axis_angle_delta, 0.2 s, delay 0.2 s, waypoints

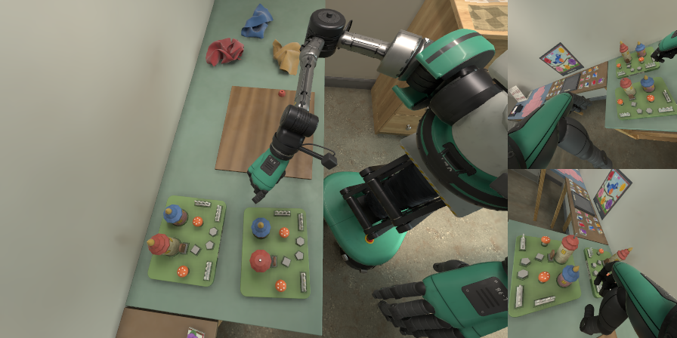R 560 -139 190, 1 1 -100, 92 40 1, 24, tips 16 20 106, 16 74 108, 6 44 74, -10 40 66, -21 39 60. L 439 153 362, 0 0 -100, -100 0 0, 96, tips 15 12 123, 21 -106 124, 4 -106 125, -13 -107 122, -28 -104 102. Base. Camera 655 30 797, -12 -37 -92, -92 39 -3

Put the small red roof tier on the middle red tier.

right position: -5.5 -8.8 -1.4; rotation: -0.03 0.18 -0.98 3.8; thumb: 0.0 0.0 0.0; middle: 0.0 0.0 0.0; ring: 0.0 0.0 0.0; little: 0.1 0.0 -0.2
left position: 0.0 0.0 0.0; rotation: 0.89 -0.27 0.36 0.1
base: 0.0 0.0 0.0
